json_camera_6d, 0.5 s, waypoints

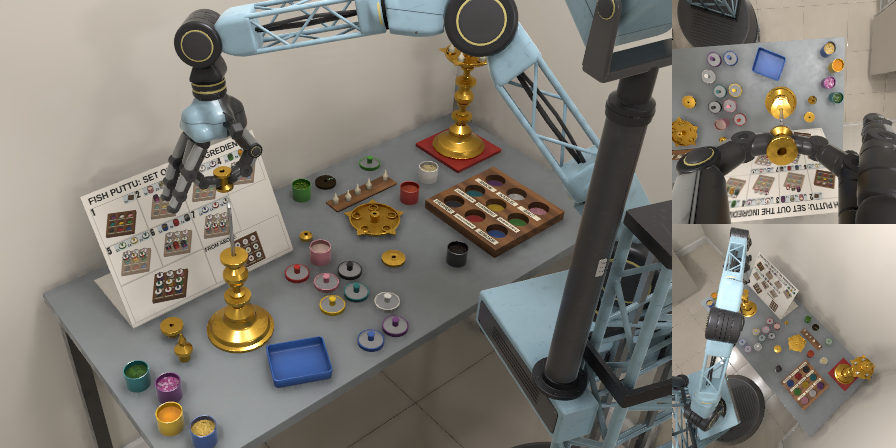R -211 -76 1536, 5 86 51, -86 30 -41, 13, tips 0 -22 157, 30 108 170, 0 14 159, -30 98 175. Base. Camera 1284, 0 -78 -63
{"arm": {"position": [-0.211, -0.076, 1.536], "rotation": [0.507, 0.416, -0.755, -0.860, 0.300, -0.413], "gripper": 0.013, "thumb": [0.000, -0.022, 0.157], "index": [0.030, 0.108, 0.170], "middle": [0.000, 0.014, 0.159], "ring": [-0.030, 0.098, 0.175]}, "base": [0.000, 0.000, 0.000]}

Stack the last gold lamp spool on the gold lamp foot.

{"arm": {"position": [-0.204, -0.053, 1.539], "rotation": [0.511, 0.448, -0.733, -0.859, 0.255, -0.443], "gripper": 0.000, "thumb": [0.000, -0.016, 0.155], "index": [0.030, 0.100, 0.174], "middle": [0.000, 0.003, 0.153], "ring": [-0.030, 0.095, 0.176]}, "base": [0.000, 0.000, 0.000]}
